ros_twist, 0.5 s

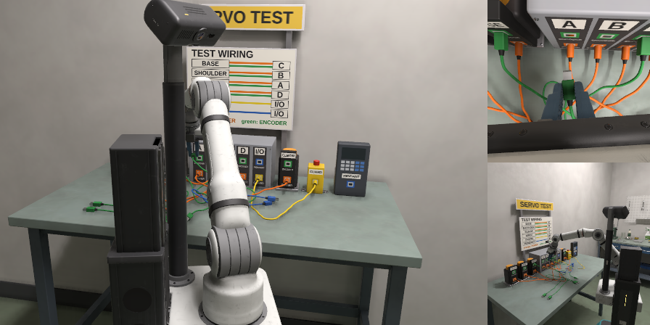R -39 689 158, 5 34 -94, 99 -16 0, 16. Base. Camera -17 -860 557, 11 96 -27, 99 -10 2

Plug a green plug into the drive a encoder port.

twist: {linear: {x: 0.010, y: 0.057, z: -0.049}, angular: {x: 0.00, y: -0.01, z: -0.19}}
gripper: {position: 0.000}
cmd_vel: {linear: {x: 0.000, y: 0.000}, angular: {z: 0.000}}
